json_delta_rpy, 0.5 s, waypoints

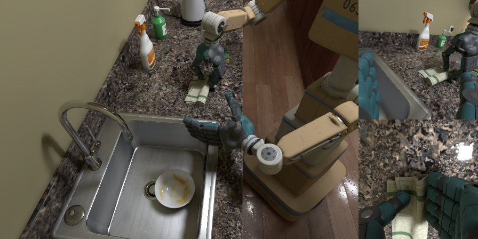R 405 -414 909, 5 -6 -100, -63 78 -8, 31, tips 0 -29 179, 43 28 183, 14 28 183, -14 28 183, -43 28 183. L 591 -169 991, 0 -99 -11, -97 -2 23, 156, tips 0 97 180, 43 -93 183, 14 -93 183, -14 -93 183, -43 -93 183. Camera 974 258 1650, -32 -56 -77, -81 58 -8

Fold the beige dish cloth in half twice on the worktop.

{"right": {"position": {"x": 8.4, "y": -7.8, "z": 2.7}, "rotation": {"roll": 2.4, "pitch": 2.3, "yaw": 0.8}, "thumb": {"thumb_x": 0.0, "thumb_y": -1.6, "thumb_z": 0.8}, "index": {"index_x": 0.0, "index_y": -0.4, "index_z": 1.0}, "middle": {"middle_x": 0.0, "middle_y": -0.4, "middle_z": 1.0}, "ring": {"ring_x": 0.0, "ring_y": -0.4, "ring_z": 1.0}, "little": {"little_x": 0.0, "little_y": -0.4, "little_z": 1.0}}, "left": {"position": {"x": 0.4, "y": -0.4, "z": -0.2}}}
